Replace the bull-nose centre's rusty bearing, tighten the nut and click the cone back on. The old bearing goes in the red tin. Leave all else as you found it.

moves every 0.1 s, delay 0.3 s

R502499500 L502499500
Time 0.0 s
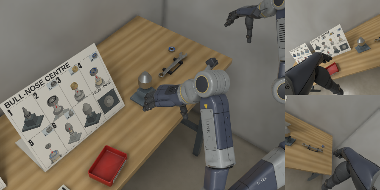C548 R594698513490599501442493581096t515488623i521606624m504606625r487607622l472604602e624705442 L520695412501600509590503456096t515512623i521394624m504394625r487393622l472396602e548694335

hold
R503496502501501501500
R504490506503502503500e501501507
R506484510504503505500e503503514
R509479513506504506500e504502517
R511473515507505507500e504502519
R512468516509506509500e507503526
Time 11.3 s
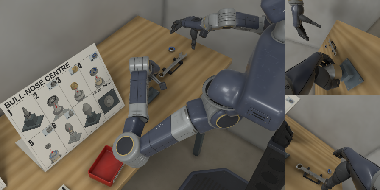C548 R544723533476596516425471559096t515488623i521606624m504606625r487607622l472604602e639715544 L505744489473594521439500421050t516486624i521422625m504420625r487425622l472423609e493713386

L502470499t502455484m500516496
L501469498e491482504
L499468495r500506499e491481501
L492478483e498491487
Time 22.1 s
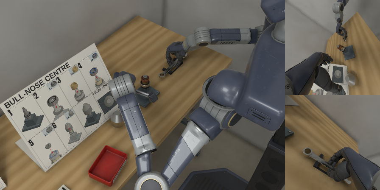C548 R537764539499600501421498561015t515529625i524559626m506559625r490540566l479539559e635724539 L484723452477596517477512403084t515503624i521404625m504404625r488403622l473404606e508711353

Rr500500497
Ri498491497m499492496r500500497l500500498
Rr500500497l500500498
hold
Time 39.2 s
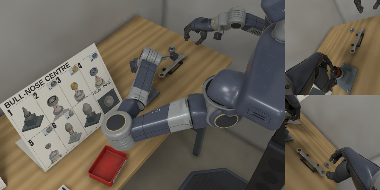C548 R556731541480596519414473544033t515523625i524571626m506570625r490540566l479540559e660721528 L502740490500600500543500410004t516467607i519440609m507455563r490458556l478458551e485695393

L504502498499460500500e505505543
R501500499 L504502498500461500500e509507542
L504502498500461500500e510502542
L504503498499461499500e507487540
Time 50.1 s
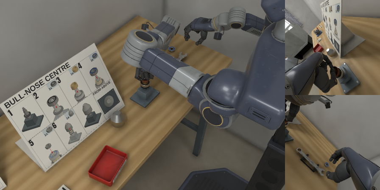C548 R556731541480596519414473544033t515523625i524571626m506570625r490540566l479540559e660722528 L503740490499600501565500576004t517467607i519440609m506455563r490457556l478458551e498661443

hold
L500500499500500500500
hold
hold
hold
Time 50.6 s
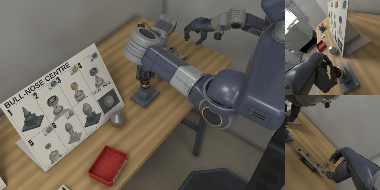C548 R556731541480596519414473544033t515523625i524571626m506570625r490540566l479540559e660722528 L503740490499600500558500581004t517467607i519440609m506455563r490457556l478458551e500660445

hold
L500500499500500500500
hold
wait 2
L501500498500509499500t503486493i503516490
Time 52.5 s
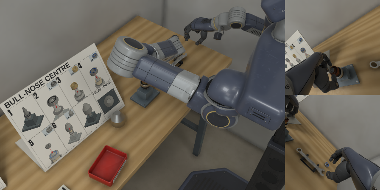C548 R556731541480596519414473544033t515523625i524571626m506570625r490540566l479540559e660722528 L503740490500600499588500453016t517475607i517430608m506457572r490460562l479460556e490651419

L499500500500534499500e494514470
L499499500501529499500e497510480
L500499500501526500500
L500499500501525500500m500500501
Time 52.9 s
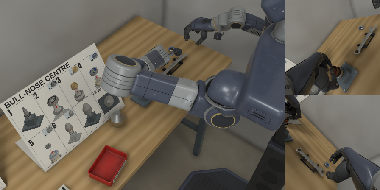C548 R556731541480596519414473544033t515523625i524571626m506570625r490540566l479540559e660722528 L503740490500600499537499407015t517475607i517431608m506457574r490460566l479461559e486654399

L499500500500525500500e493530487
L500500500500525500500e491549485
L500500499500527500500e494551492
L501500499500533500500
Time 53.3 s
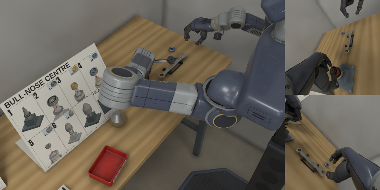C548 R556731541480596519414473544033t515523625i524571626m506570625r490540566l479540559e660722528 L503740490500600500503500400015t517475607i517431608m506457574r490460566l479461559e485655396

L501500500500539500500
L502500500500542500500
L502500500500543501500e501517534
L502500500501544501500
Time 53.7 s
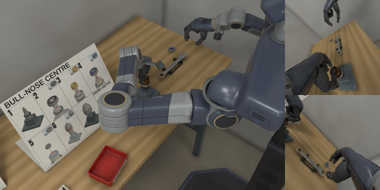C548 R556731541480596519414473544033t515523625i524571626m506570625r490540566l479540559e660722528 L503740491500600500461500408015t517474607i517431608m506457574r490460566l479461559e483676392

L502500499500543500500e504502544
L502501499500543500500
L501500499500542501500e509491546
L501500499500535501500
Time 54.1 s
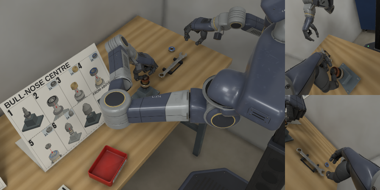C548 R556731541480596519414473544033t515523625i524571626m506570625r490540566l479540559e660722528 L503740491500600500413500451015t517474607i517431608m506457574r490460566l479461559e483685405

L501499499500525501500
L501500498499514500500
hold
hold
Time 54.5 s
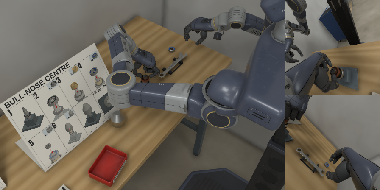C548 R556731541480596519414473544033t515523625i524571626m506570625r490540566l479540559e660722528 L504740491500600501400500509015t517474607i517431608m506457574r490460566l479461559e486683422

hold
hold
hold
L500500498
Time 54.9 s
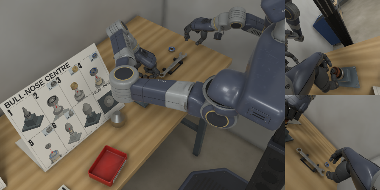C548 R556731541480596519414473544033t515523625i524571626m506570625r490540566l479540559e660722528 L504740491500600499402501522015t517474607i517431608m506457574r490460566l479461559e488683426

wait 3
Lt501495500i501505500
hold
Li500505500
Lt500498500i500505500
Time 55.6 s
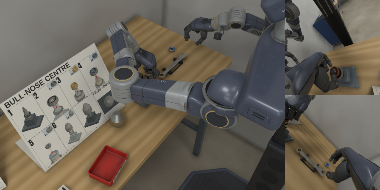C548 R556731541480596519414473544033t515523625i524571626m506570625r490540566l479540559e660722528 L504740491500600500402500521015t517474607i517432608m506457574r490460566l479461559e488683426

Lt499503500i500505500
Li501505500
Li501506500
Lt500500499i500501499
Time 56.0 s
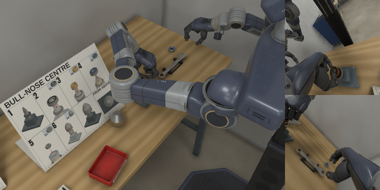C548 R556731541480596519414473544033t515523625i524571626m506570625r490540566l479540559e660722528 L504740491500600499402500521007t518470607i518438608m506457574r490460566l479461559e488683426

Lt501490496i501508494m500500498r500500499l500500499
Lt502481492i503515489m500500497r500500497l501500497
Lt503477488i505520485m500500497
Li505521485m500500497r500500497
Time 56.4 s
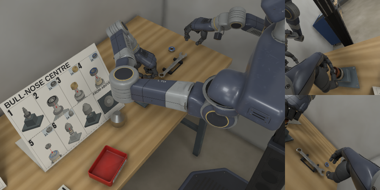C548 R556731541480596519414473544033t515523625i524571626m506570625r490540566l479540559e660722528 L504740491500600499402500521008t517472606i518442608m506457574r490460566l479461559e488683426

L500500498501495500500t503477487i505523484m500500497r500500497l501500498e498498495
L500500499501487500500i505524483m500500497l500500498
L500501499500478500500m500500497r500500497l500500498
L500501499500469500500t504478485i505524482m500500497l500500498e492504470
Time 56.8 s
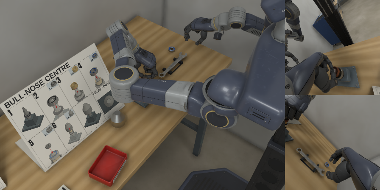C548 R556731541480596519414473544033t515523625i524571626m506570625r490540566l479540559e660722528 L504740491500600500402500521005t517469606i518441608m506457571r490460563l479461557e488683426

L499501499500464500500m500500497r500499497l500499498
L499501499500462500500e493501462
L499501499500462500500m500500497r500499498l500499498
L499501499500462500500e497495464
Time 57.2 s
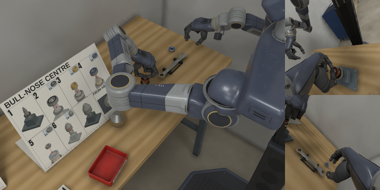C548 R556731541480596519414473544033t515523625i524571626m506570625r490540566l479540559e660721527 L504740491500600500401500490004t515468607i519441609m506456567r490460560l479461554e485683417

L499501498500462500500
L499501498500462500500t506478485m500499499r500499499l500499499e499481473
L499501498500462500500
L500501498500463500500
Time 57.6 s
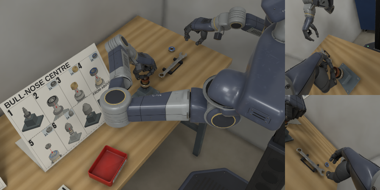C548 R556731541480596519414473544033t515523625i524571626m506570625r490540566l479540559e660722528 L503740491500600500422500438004t515468607i519441609m506456564r490459557l478459552e483682401

L500501497500466500500i505524482m500499500r499499499e504455498
L500502497500470500500
L500502497500473500500e508460514
L501502496499473500500e503487508
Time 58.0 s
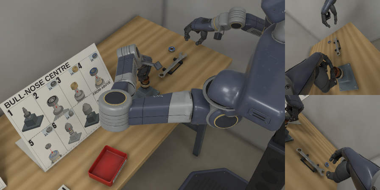C548 R556731541480596519414473544033t515523625i524571626m506570625r490540566l479540559e660722528 L503740491500600500467500406004t516468607i519441609m506456563r490458556l478458551e483672392

L501502496499471500500e496515501
L501502496500469500500e495522506
L501502496500466500500e497517517
L501502496499463501500e497513524
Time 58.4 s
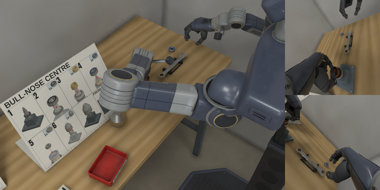C548 R556731541480596519414473544033t515523625i524571626m506570625r490540566l479540559e660722528 L503740491500600500509500400005t516467607i518440609m506455563r490458556l478458551e485657395

L501502496499462501500e500510533
L502502496500462500500e502508536
L502502496500462500500e504509538
L502502496499462500500e506510539
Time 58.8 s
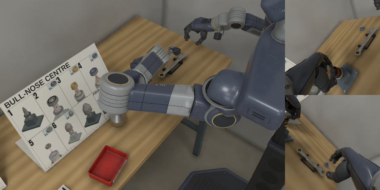C548 R556731541480596519414473544033t515523625i524571626m506570625r490540566l479540559e660722528 L503740491500600500556500417005t516467607i518440609m506455563r490458556l478458551e483664401

L502502496499462500500e510506540
L503502497499462500500e512505539
L503502497499462500500
L503502497500462499500e512510530
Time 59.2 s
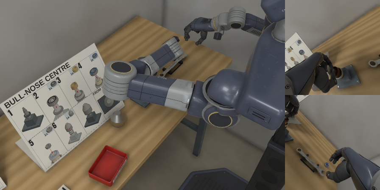C548 R556731541480596519414473544033t515523625i524571626m506570625r490540566l479540559e660722528 L503740490500600501595500467005t516467607i518441609m506455563r490458556l478458551e486667421

L503502497499462499500e515494529
L503502497499462500500e519481530
L503502497499462500500e520479527
L503502498500463500500e518485522
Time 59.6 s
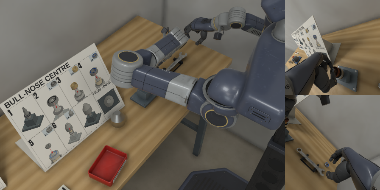C548 R556731541480596519414473544033t515523625i524571626m506570625r490540566l479540559e660722528 L503740490500600501597500524005t516467607i518441609m506455563r490458556l478458551e491668434

L503502498500469500500e513494516
L503502498500477499500e510495512
L503502498500487499500
hold
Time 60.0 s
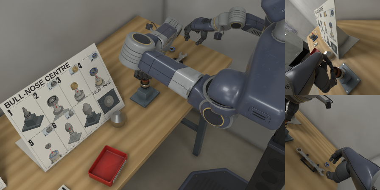C548 R556731541480596519414473544033t515523625i524571626m506570625r490540566l479540559e660722528 L503740490499600500570500571005t516467607i518441609m506455563r490458556l478458551e498661443

hold
L500499498500500500500
hold
hold
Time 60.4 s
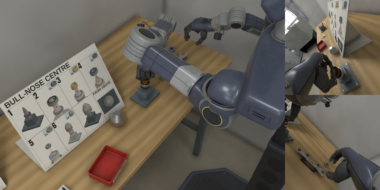C548 R556731541480596519414473544033t515523625i524571626m506570625r490540566l479540559e660722528 L503740490500600500558500582005t517468607i518441609m506455563r490458556l478458551e500660444

hold
L502501498500510499500t505480488i505521485
L502502498500521499500t502491496i502510495
L502502498500531500500t499500500i501500500e497490492
L501501498500539500500t498502500i500498500
L500501499500543500500t497503500i499497500e493485482
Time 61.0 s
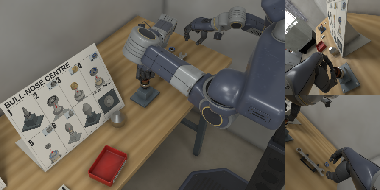C548 R556731541480596519414473544033t515523625i524571626m506570625r490540566l479540559e660722528 L503739490500600500563500578005t517468607i518441609m506455563r490458556l478458551e499659444

L500500499500544500500t498505501i499497499
L500499499500543500500t499509500i499492498m500501504r500500503l500501503
L500499499500542500500t500504500i499492498m500502507r500501504e485497468
L499498499501542500500t501501499i500495499m500502507r500502507l501502506
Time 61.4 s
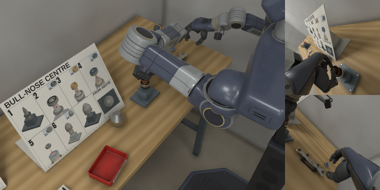C548 R556731541480596519414473544033t515523625i524571626m506570625r490540566l479540559e660722528 L503740490500600500597500525009t517470607i518437610m506455563r490458556l478458551e496652435

L500499499501543500500i500500499m500500506e484502458
L500499499500543500500i500502500m500500505r500500504l500500503e485506455
L499500499500542500500r500500502l500500502
L499499500501541499500m500500502r500500502
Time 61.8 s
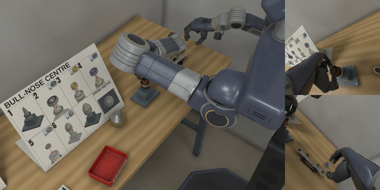C548 R556731541480596519414473544033t515523625i524571626m506570625r490540566l479540559e660722528 L503740490500600500595500468017t516476607i517429608m506457569r490459560l478460554e491651424

L500499499501539499500e496504466
L500499499501534500500r500500502l501500501e496510473
L499500500501529500500e497510481
L499500500500526499500
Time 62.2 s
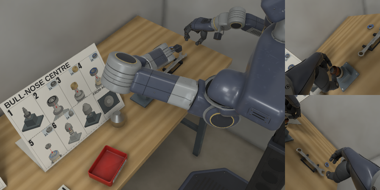C548 R556731541480596519414473544033t515523625i524571626m506570625r490540566l479540559e660722528 L503740490500600499550499413016t517475607i517431608m506457574r490459565l478461558e486652402

L499499500500525500500
L499499500501525500500e493530485
L501500500500526500500e491549486
L501500499500527500500e494553491
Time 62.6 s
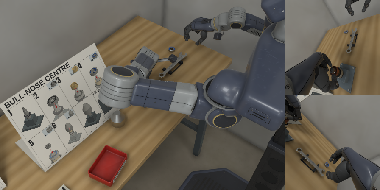C548 R556731541480596519414473544033t515523625i524571626m506570625r490540566l479540559e660722528 L503740490500600499508499400016t517475607i517431608m506457574r490459566l479461559e485655396

Re501499500 L501499499500533500500
L501499500500539500500
L502500500500542500500
L502501500500543500500
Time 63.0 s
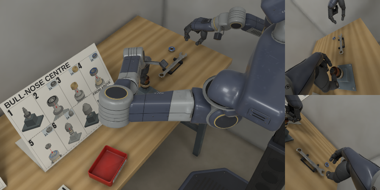C548 R556731541480596519414473544033t515523625i524571626m506570625r490540566l479540559e660723528 L503740491500600500473500404016t517475607i517431608m506457574r490459566l479461559e483671391

L501501500501543501500
L502501500500543501500e504501543
L502500499500543501500
L502500499500542500500e509491545
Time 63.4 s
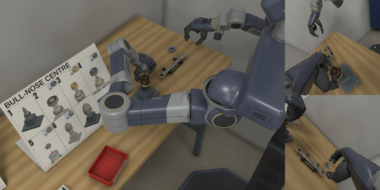C548 R556731541480596519414473544033t515523625i524571626m506570625r490540566l479540559e660722528 L503740491500600500418500443016t517475607i517431608m506457574r490459566l479461559e483685404

L501500499500535500500
L500499499500526501500
L501500498500514501500
hold
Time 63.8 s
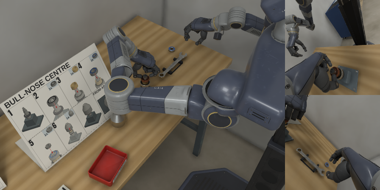C548 R556731541480596519414473544033t515523625i524571626m506570625r490540566l479540559e660722528 L504740491501600500400501504016t517475607i517431608m506457574r490459566l479461559e486683422

hold
hold
hold
Lt500495499i500505500
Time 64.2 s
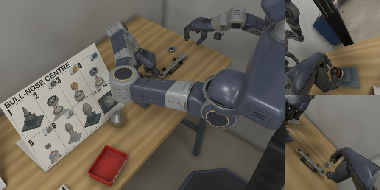C548 R556731541480596519414473544033t515523625i524571626m506570625r490540566l479540559e660722528 L504740491500600501402500522016t517475607i517431608m506457574r490459566l479461559e487683425

hold
Li500505500
Li501505500
Lt500503500i501505500
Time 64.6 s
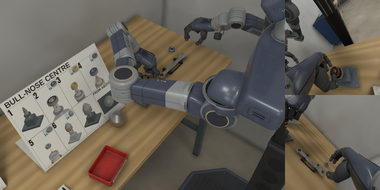C548 R556731541480596519414473544033t515523625i524571626m506570625r490540566l479540559e660722528 L504740491500600500402500521012t517473606i517434608m506457574r490459566l479461559e487683426

Li501505500
Li500505500
Li500505500
Lt501494499i501505497m500500499r500500499
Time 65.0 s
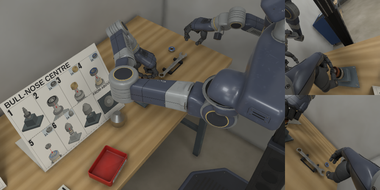C548 R556731541480596519414473544033t515523625i524571626m506570625r490540566l479540559e660722528 L504740491500600500402500521009t517473606i519441608m506457574r490459566l479461559e487683425

Lt501486495i502511492m500500497r500500497l500500498
Lt502479490i504518486m500500497
Lt503478488i505520484m500500497r500500497l501500497
L500500499500496500500t503477487i506524483m500500497r500500497
L500500499500487500500m500500497l501499498e496498491
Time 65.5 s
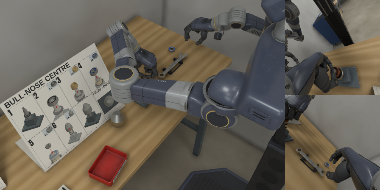C548 R556731541480596519414473544033t515523625i524571626m506570625r490540566l479540559e660722528 L504740491500600500402500521005t517470606i518442608m506457572r490459565l479461558e487683425

L500501499500477500500i506524482m500500497r500500497l500500498
L499501499500469500500m500500497l500500498
L499501499500464500500e492504464
L499501499500462500500t505478485m500500497r500499497l500499498
